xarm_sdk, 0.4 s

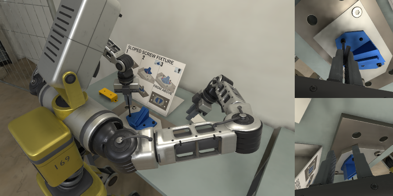R 455 -192 125, -25 43 -87, -87 -50 0, 30. L 323 68 144, 0 -1 -100, 65 -76 1, 5. Base. Camera -119 -455 713, 58 52 -63, 66 -75 -1
right.set_servo_cartesian([455.5, -191.8, 124.9, 180.0, 29.9, -59.9])
right.set_gripper_position(235)
left.set_servo_cartesian([323.4, 68.3, 143.8, 179.5, 0.3, 40.7])
left.set_gripper_position(41)
base.move(0.0, 0.0, 0.0)

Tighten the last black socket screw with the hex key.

left.set_servo_cartesian([323.8, 69.6, 139.3, 179.9, 0.6, 40.2])
left.set_gripper_position(0)
base.move(-0.1, 0.0, 0.0)
